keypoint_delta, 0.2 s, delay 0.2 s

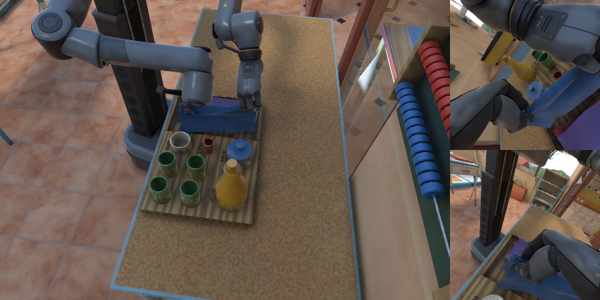R -108 717 677, -23 97 4, 15 0 99, 0, tips 23 39 123, 24 55 124, 6 50 120, -13 40 67. L 76 684 654, 22 98 -2, 13 -1 99, 0, tips 22 -39 123, 24 -54 123, 6 -49 120, -13 -40 67. Base. Camera 836, 0 81 59, 100 0 0

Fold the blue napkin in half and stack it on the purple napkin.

R499504498500499498500500498t501504499i499495498m500499500r500500500 L500501498501500499501500499t501495499i500505498m500500500r500500501 B500500500
